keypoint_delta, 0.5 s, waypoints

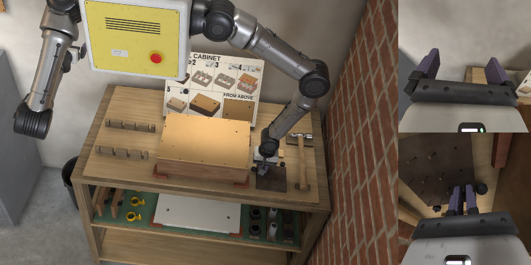R 337 1374 1112, 0 100 0, -99 0 11, 10. L -450 1025 1415, 7 22 97, 99 8 -9, 94. Base. Camera 1416, 4 73 69, 100 -5 0

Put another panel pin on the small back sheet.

R500500499491501502509501500 L500500500 B500500500
